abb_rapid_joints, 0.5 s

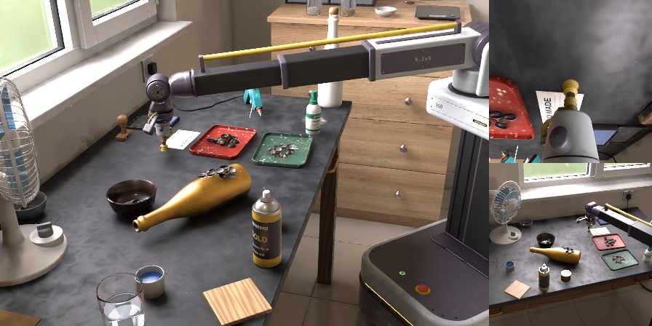R joints 23 85 223 223 0 -85 95, 897 -365 -1, 0 0 -100, 88 -48 0, 40. Torso joints 530. Camera 1363 1081 716, -40 -80 -46, -89 46 -3
MoveAbsJ [23.3,85.2,223.0,223.0,0.0,-85.3,95.1], vmax, fine, tool0;
g_MoveTo 40.0;
Set_torso [530.0];

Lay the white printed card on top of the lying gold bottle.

MoveAbsJ [26.5,86.4,205.5,205.5,0.0,-86.5,91.9], vmax, fine, tool0;
